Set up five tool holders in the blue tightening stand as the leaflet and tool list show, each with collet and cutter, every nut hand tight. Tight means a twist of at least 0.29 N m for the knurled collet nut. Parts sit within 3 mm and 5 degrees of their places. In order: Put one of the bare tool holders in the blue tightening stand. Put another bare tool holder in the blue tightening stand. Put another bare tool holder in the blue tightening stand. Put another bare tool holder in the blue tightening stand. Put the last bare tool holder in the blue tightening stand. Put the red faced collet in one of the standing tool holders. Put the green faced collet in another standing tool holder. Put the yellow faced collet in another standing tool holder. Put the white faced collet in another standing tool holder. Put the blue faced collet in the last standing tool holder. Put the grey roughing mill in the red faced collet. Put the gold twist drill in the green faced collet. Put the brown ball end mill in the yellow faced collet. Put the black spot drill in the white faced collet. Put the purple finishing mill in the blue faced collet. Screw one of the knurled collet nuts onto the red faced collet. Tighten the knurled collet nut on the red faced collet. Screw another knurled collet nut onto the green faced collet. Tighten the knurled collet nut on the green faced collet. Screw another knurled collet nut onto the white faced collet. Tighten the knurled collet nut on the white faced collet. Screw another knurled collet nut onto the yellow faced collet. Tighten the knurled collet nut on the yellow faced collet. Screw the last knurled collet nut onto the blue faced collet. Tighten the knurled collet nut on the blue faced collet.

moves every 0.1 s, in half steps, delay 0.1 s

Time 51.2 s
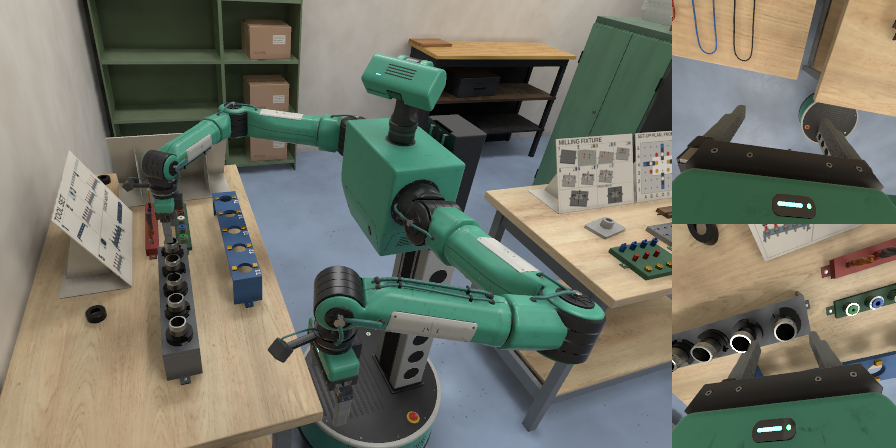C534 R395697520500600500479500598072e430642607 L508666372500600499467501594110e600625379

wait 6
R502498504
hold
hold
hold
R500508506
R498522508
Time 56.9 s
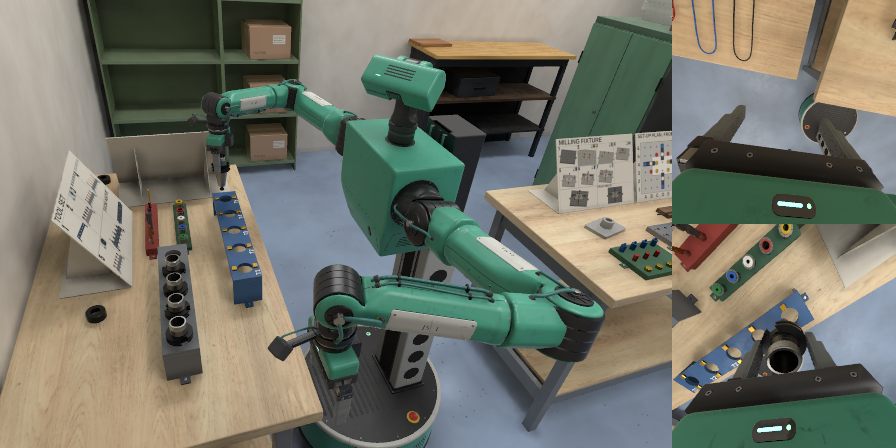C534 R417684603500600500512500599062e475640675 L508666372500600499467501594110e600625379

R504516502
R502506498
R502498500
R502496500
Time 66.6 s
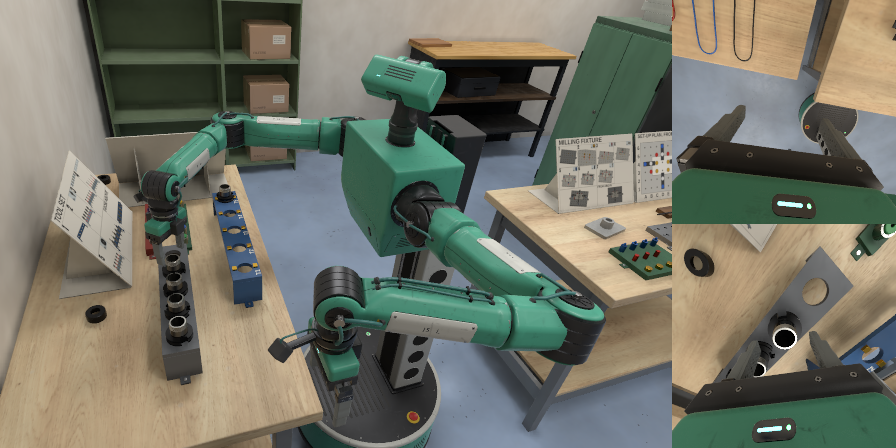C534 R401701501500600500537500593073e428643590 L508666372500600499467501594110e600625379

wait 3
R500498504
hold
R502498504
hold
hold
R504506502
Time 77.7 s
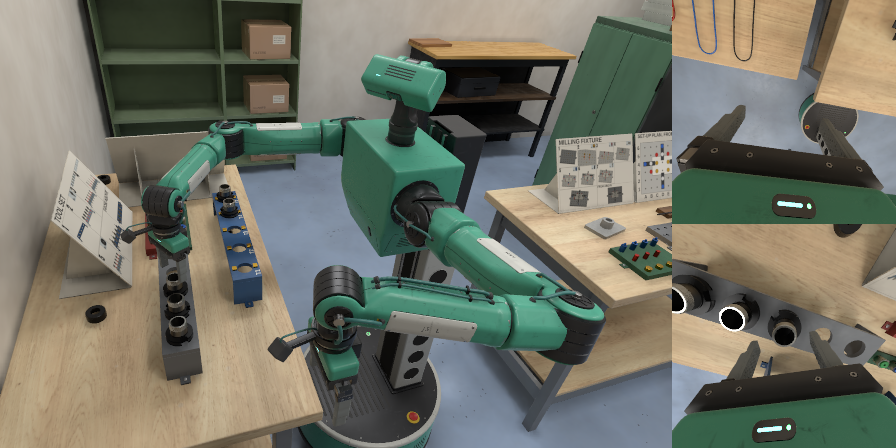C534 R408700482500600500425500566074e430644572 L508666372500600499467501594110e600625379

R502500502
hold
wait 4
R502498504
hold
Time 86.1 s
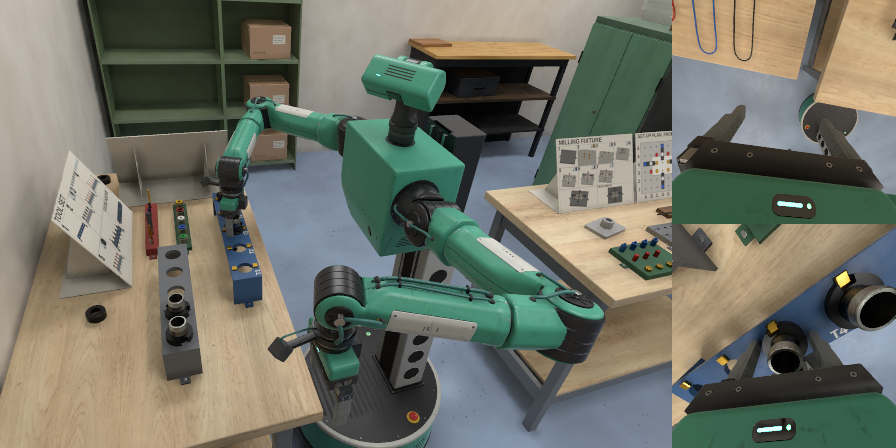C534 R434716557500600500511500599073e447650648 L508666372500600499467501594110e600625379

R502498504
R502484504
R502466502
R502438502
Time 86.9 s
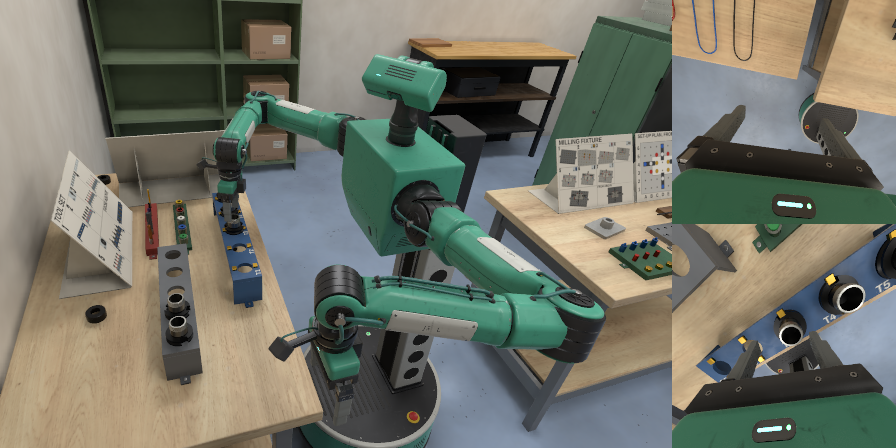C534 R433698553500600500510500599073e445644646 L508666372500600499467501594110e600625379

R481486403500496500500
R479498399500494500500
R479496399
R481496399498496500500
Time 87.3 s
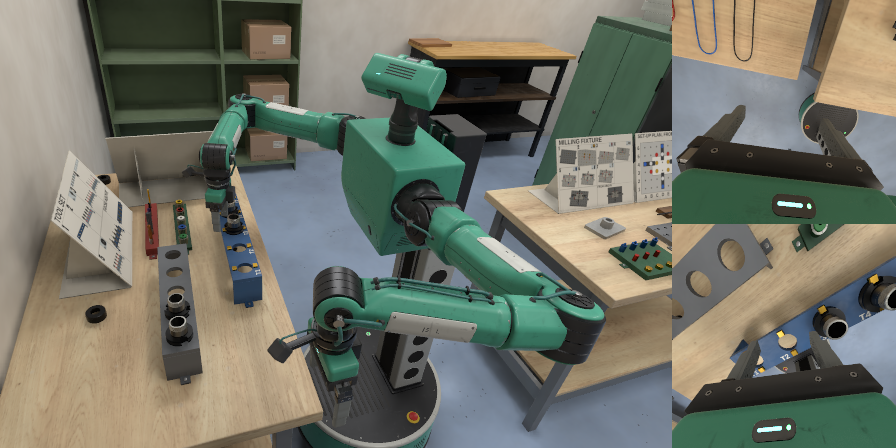C534 R428695532500600501507499600073e435641627 L507666372500600499467501594110e599625379

R481496399498494500500
R479498401500494502500
R479498399500496502500
R479498399498496502500
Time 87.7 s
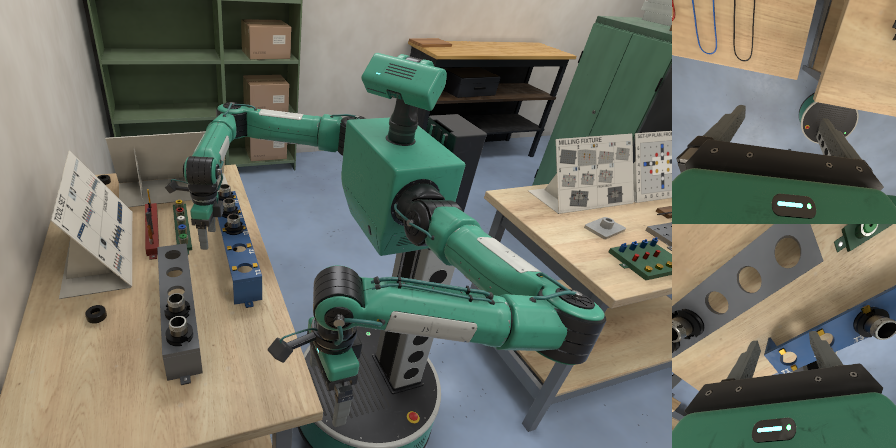C534 R424694509500600501503499600073e429641605 L508666372500600499467501594110e600625379

R479496399498494502500
R479496401
R479496401498496500500
R479498399498494500500
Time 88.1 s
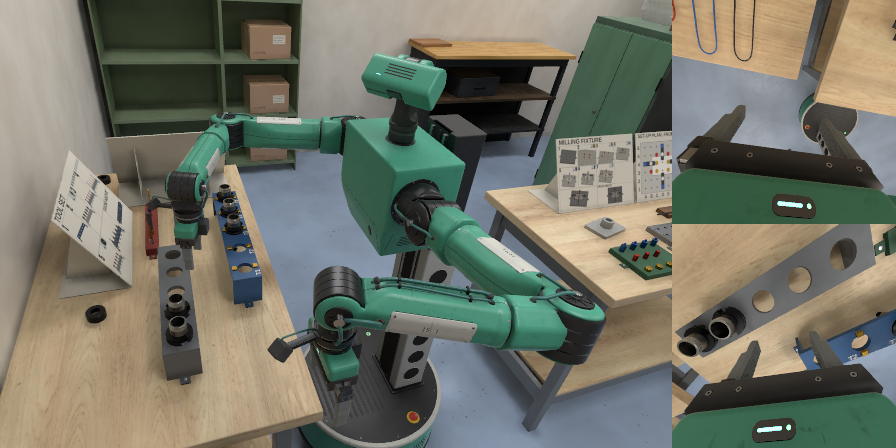C534 R419694487500600501500499600073e429641582 L508666372500600499467501594110e600625379

R479500401498494502500
R480510411500496502500
R484520425500496502500
R490528455
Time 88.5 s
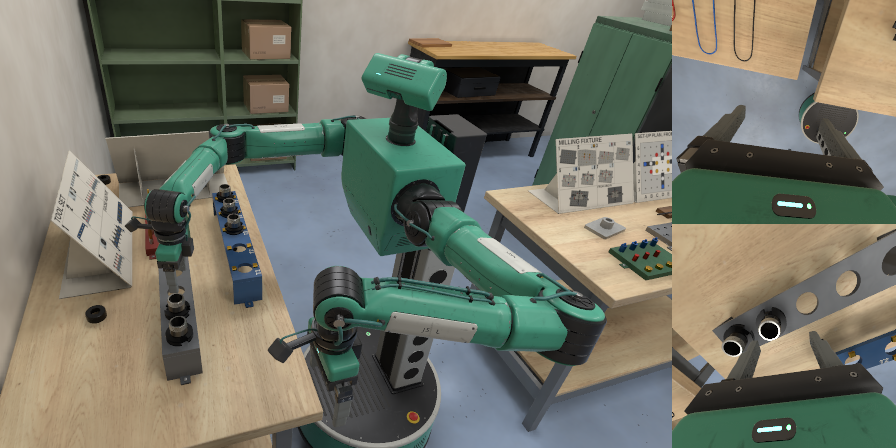C534 R415695466501600501497499600073e433641559 L508666372500600499467501594110e600625379

R497530486498498502500
R498524502
R498514506
R500506504
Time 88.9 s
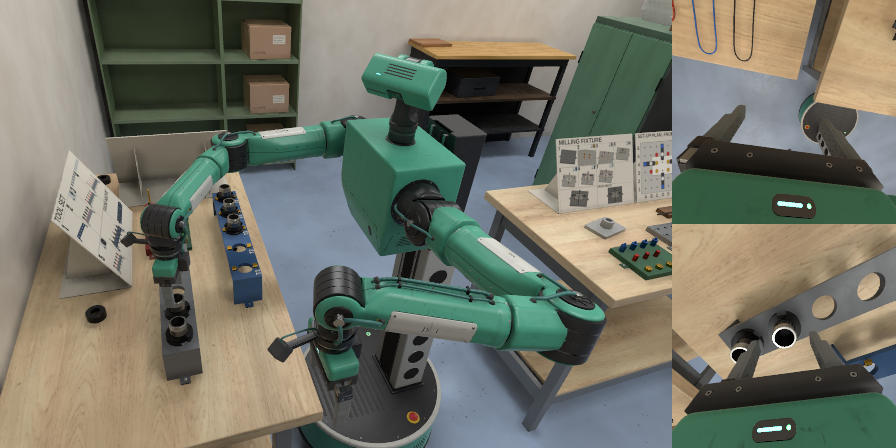C534 R414701462500600501495499600073e436644553 L508666372500600499467501594110e600625379

R502502502
R502500502
hold
hold
hold
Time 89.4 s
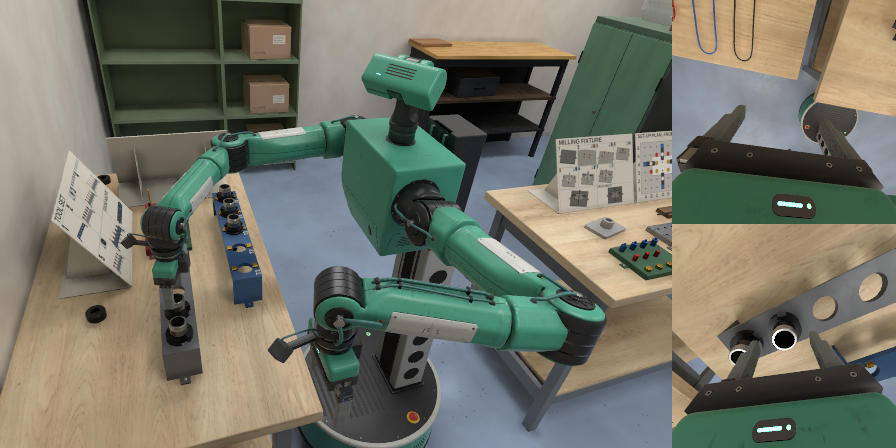C534 R414702462500600501495499600073e436645553 L508666372500600499467501594110e600625379

hold
R504506502
R504518504498500498500
R504534504
R502546504
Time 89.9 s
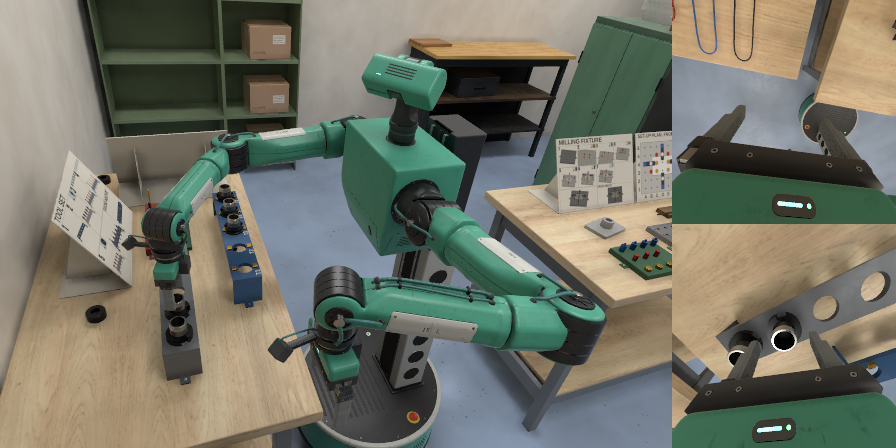C534 R414704462500600500495500600073e436646553 L508666372500600499467501594110e600625379

R502546502
R502538502
R502524502
R502514502
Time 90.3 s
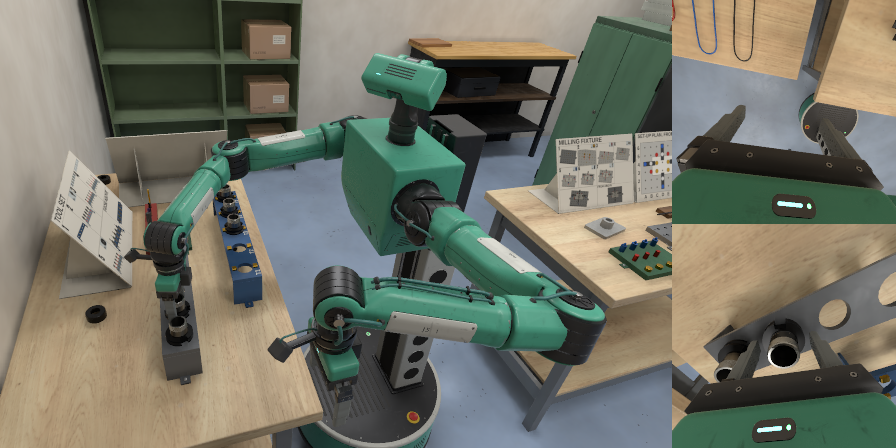C534 R414713462501600500495500600073e436651553 L508666372500600499467501594110e600625379

R502504502
hold
R502498504500500502460
R502498502500500502460
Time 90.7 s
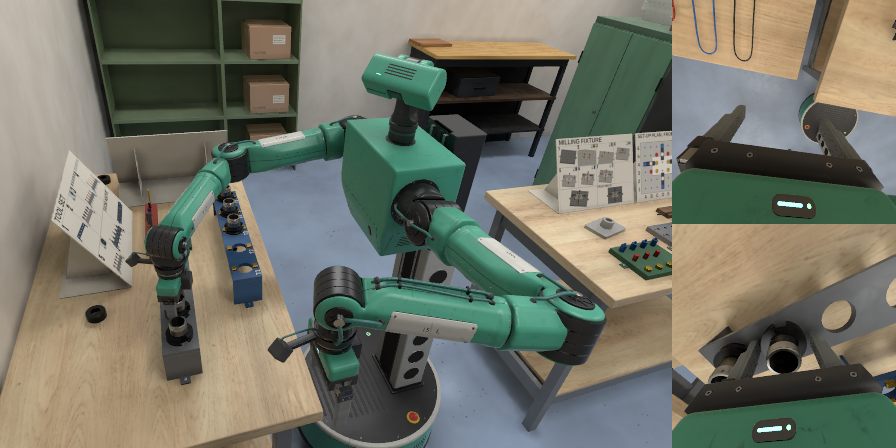C534 R414715462501600500495500600073e436652553 L508666372500600499467501594110e600625379

R502498502500500500460
R500496502500500500490
R500496502500500500490
R500496502500500500490
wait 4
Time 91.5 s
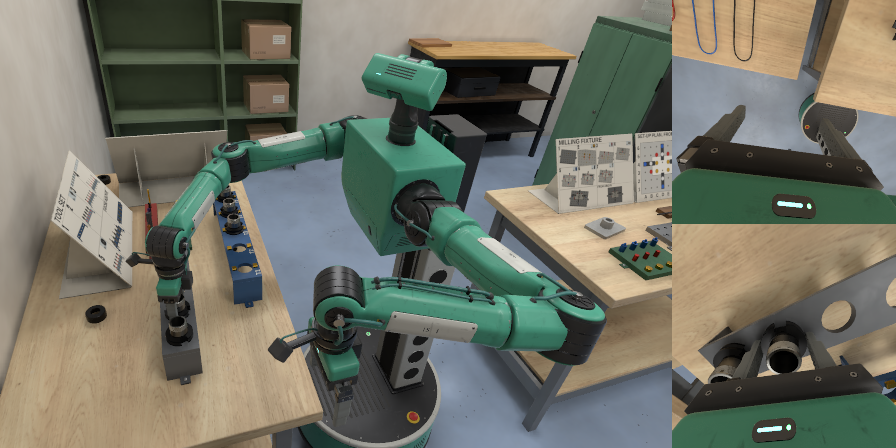C534 R414715462500600500495500600063e437652553 L508666372500600499467501594110e600625379

R502482502
R502462504500498500500
R502426502500496500500
R502394504498494500500
R502380504498492502500
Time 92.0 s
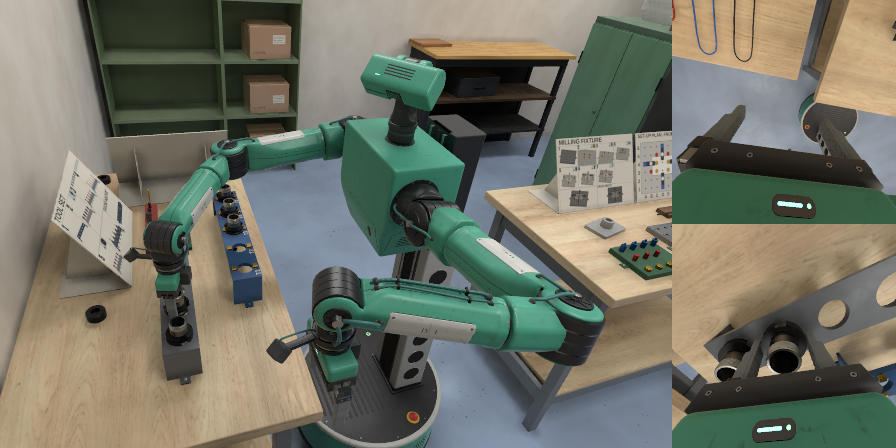C534 R414709462501600501494499600063e436649553 L507666372501600499467501594110e600625379

R505386512500492502500
R516412539500492500500
R527438569500492500500
R533466594500492500500
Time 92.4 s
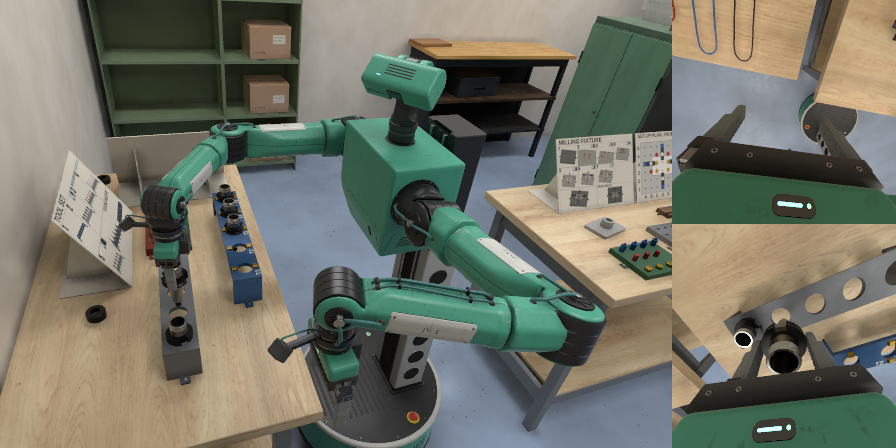C534 R415688465500600500488500599063e434638557 L508666371500600499467501594110e600625379

R539480602500492500500
R541490604500492500500
R541492602500492500500
R541492602500492500500
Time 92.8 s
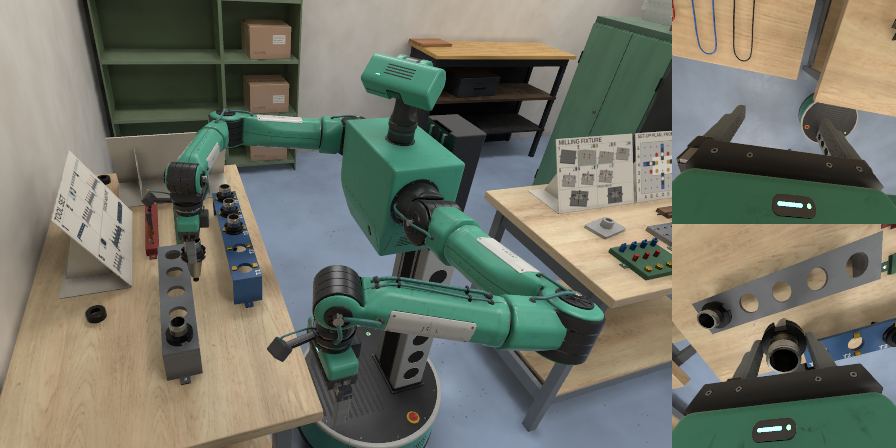C534 R423684485500600500482500598063e429636578 L507666372500600499467501594110e600625379

R541490602500494498500e499500594
R541490604500494498500e505496598
R541490604500492500500e509500593
R541490602500492500500e513504593
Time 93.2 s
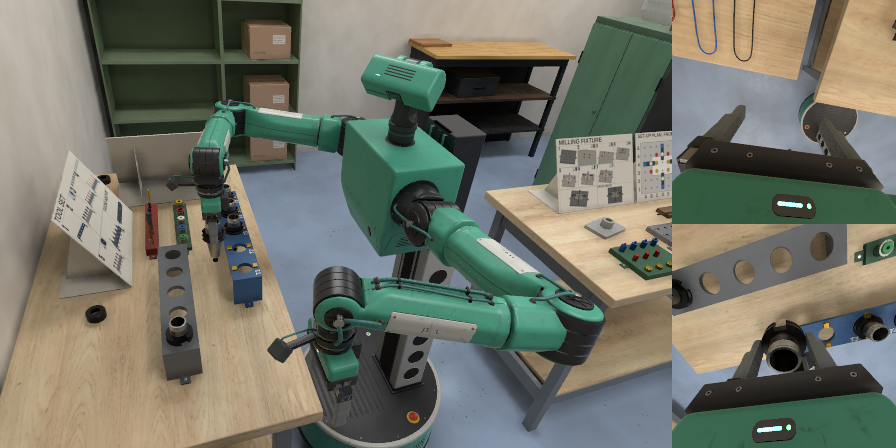C534 R431684507500600500477500597063e429636600 L507666372500600499467501594110e600626379

R541492600500492500500e519498595
R537504594500492500500e522508585
R532516580500494500500e522512575
R520524549500496498500e514516543
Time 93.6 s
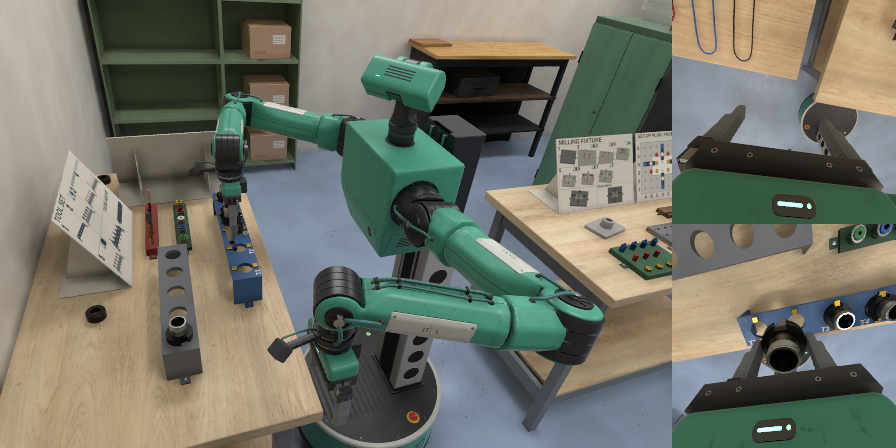C534 R440684527500600500471500596063e433638620 L508666372500600499467501594110e600626379

R509526520e507516516
R502516504500498500500e500510500
R502510502e502508500
R502498502e500496500
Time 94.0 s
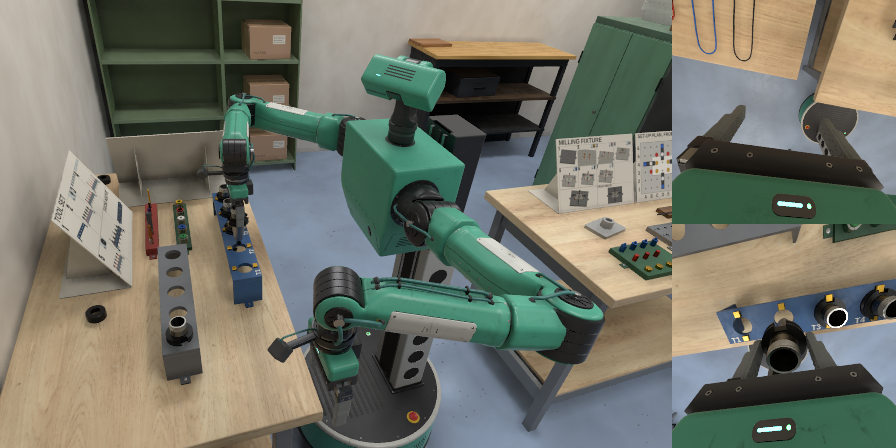C534 R442691534501600500468500595063e435641626 L508666372501600499467501594110e600626379

hold
hold
hold
hold
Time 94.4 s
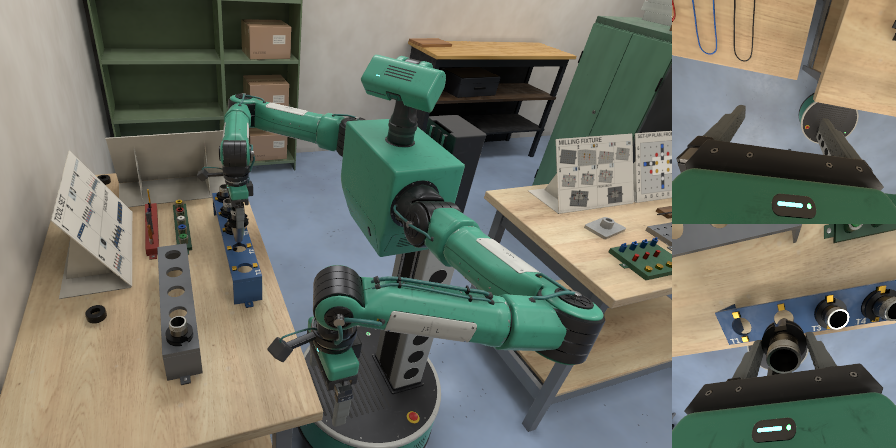C534 R442692534500600500468500595063e435641626 L508666372500600499467501594110e600626379

hold
hold
R502504502
R502518500500502500500
R502542500
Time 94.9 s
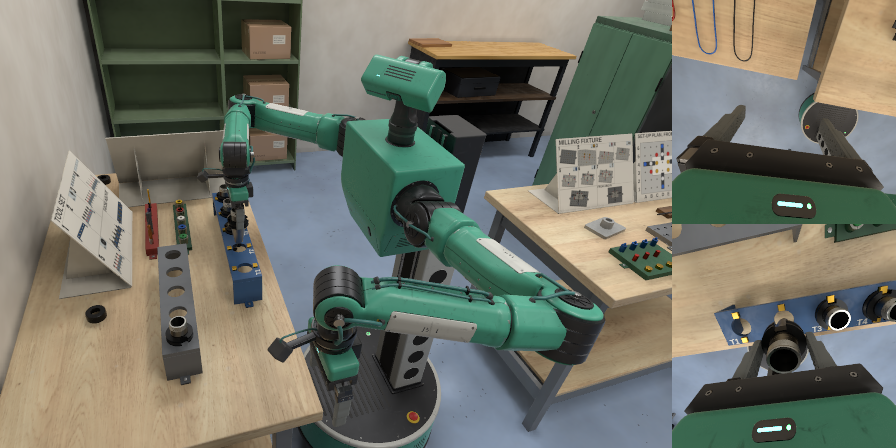C534 R442693533500600500468500595063e435641626 L508666372500600499467501594110e600626379

R502558502500502500500
R502564504
R502558504
R504544502
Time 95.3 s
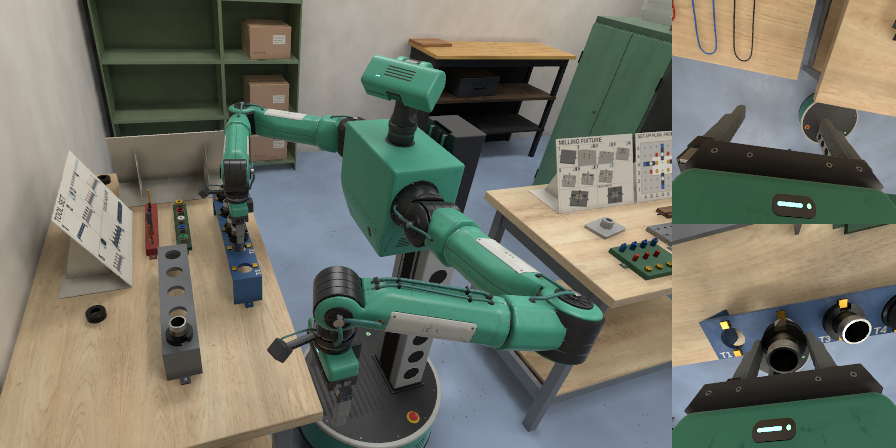C534 R442707533500600500469500595063e435648626 L507666372500600499467501594110e600626379

R504526502
R502514502
R502508502
R504504502
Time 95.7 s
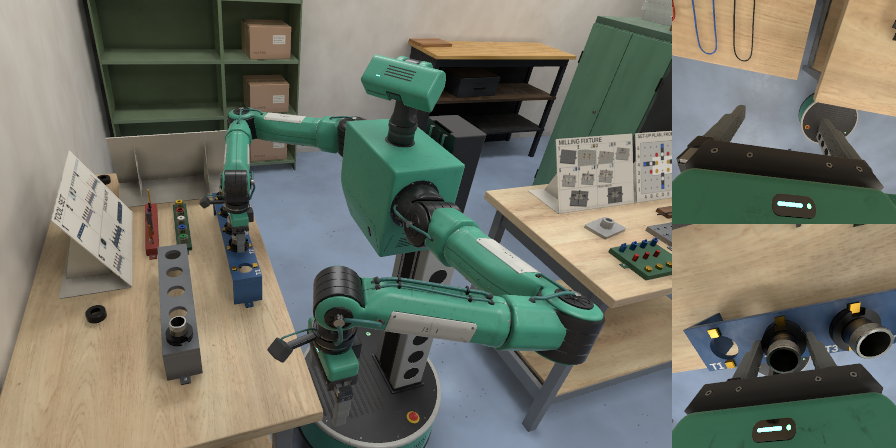C534 R442714533500600500470500595063e435652626 L508666372500600499467501594110e600626379

hold
hold
R502500502500500500511
hold
hold
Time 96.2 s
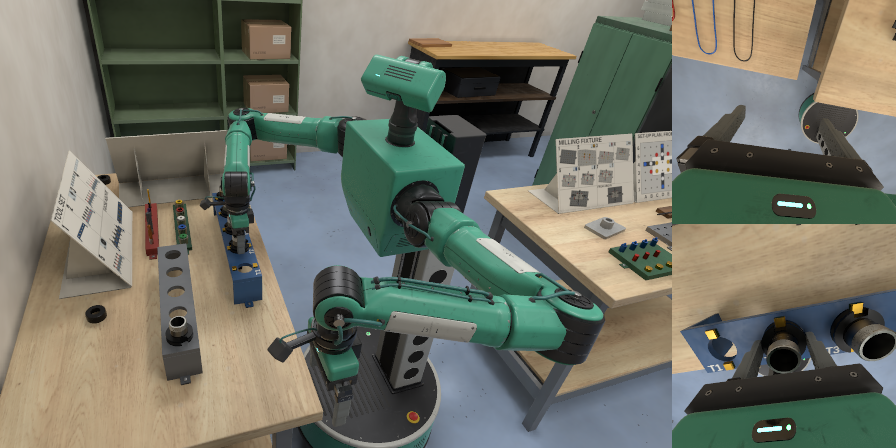C534 R442715533500600500470500595063e435653626 L508666372500600499467501594110e600626379

hold
R500492502
R502474502
R502448502500502500500e496466500
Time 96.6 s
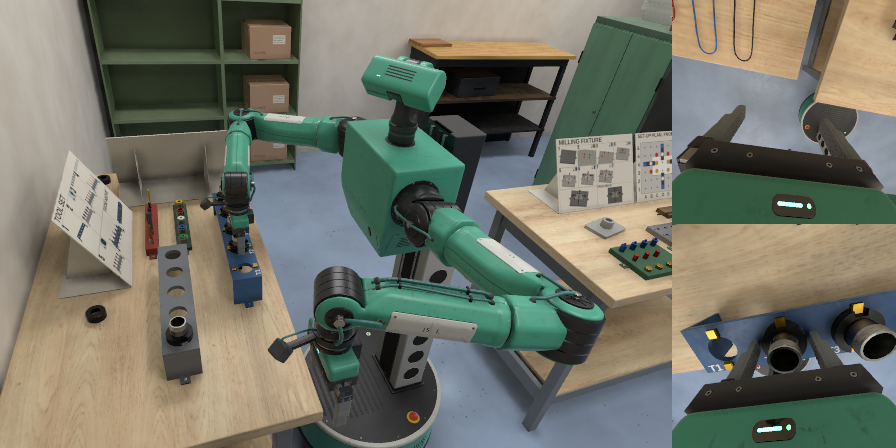C534 R442715533500600500470500595074e435653626 L508666372500600499467501594110e600625379

R500420500500506500500e496456500
R495414480500512500500e489458477
R487434445500520500500
R480462415500528500500
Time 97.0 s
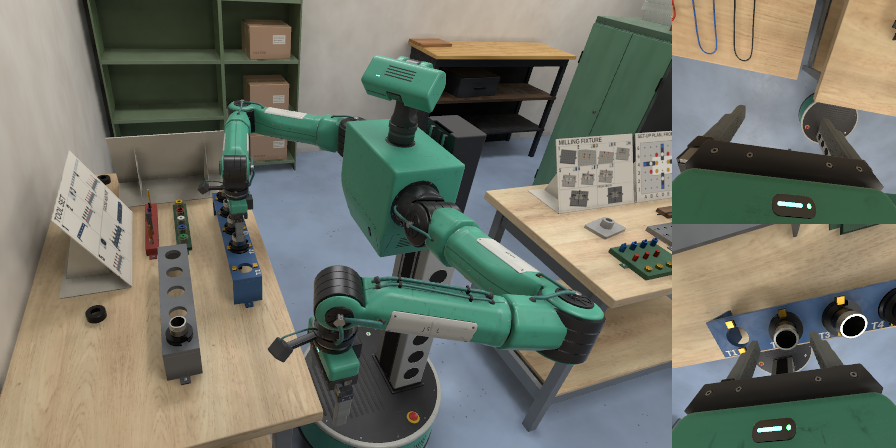C534 R441700531500600500474500597074e434645624 L508666372500600499467501594110e600625379

R477480399500530500500
R477492395500530500500
R477496395500530500500
R477496397498530502500
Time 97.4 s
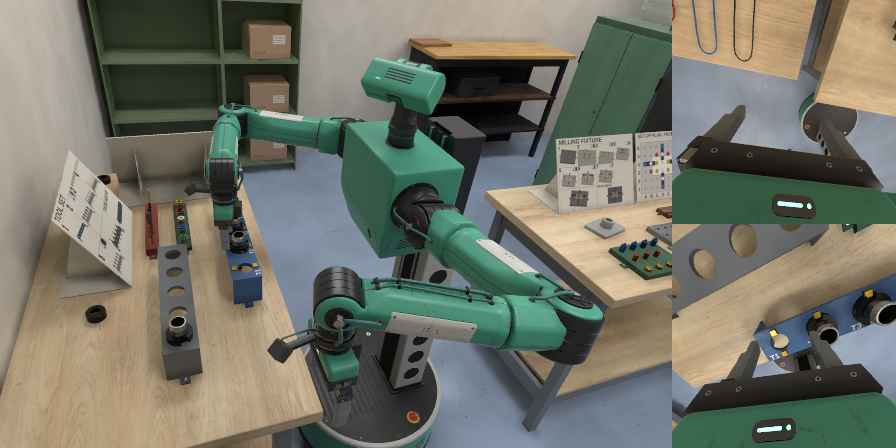C534 R436695511501600501495499600074e429642603 L508666372500600499467501594110e599626379

R475496395498530502500
R475496395498530502500
R475496395500528500500
R475496395500528500500
